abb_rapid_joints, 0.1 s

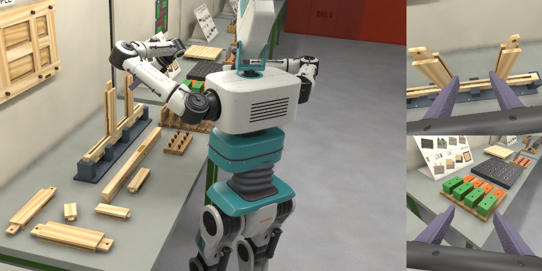R joints 93 54 -97 106 31 -65 -99, 668 -312 222, 84 -20 -50, -23 -97 0, 82. L joints 123 35 -108 111 74 -102 -66, 527 258 299, 51 49 -71, 72 -70 3, 63. Torso joints 395. Base. Camera -1110 931 939, 76 -48 -45, -51 -86 6
T_ROB_R: MoveAbsJ [93.0,54.2,-97.1,105.5,31.3,-65.4,-98.6], vmax, fine, tool0;
T_ROB_R: g_MoveTo 81.6;
T_ROB_L: MoveAbsJ [122.9,35.4,-107.8,110.8,74.1,-101.6,-65.8], vmax, fine, tool0;
T_ROB_L: g_MoveTo 63.5;
Set_torso [395.5];
Set_base [0.0,0.0,0.0];

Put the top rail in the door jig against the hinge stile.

T_ROB_R: MoveAbsJ [93.1,54.1,-97.1,105.5,31.4,-65.6,-98.6], vmax, fine, tool0;
T_ROB_L: MoveAbsJ [125.1,45.4,-109.2,120.0,75.5,-101.5,-61.6], vmax, fine, tool0;
Set_torso [394.7];
Set_base [-0.3,0.0,0.0];
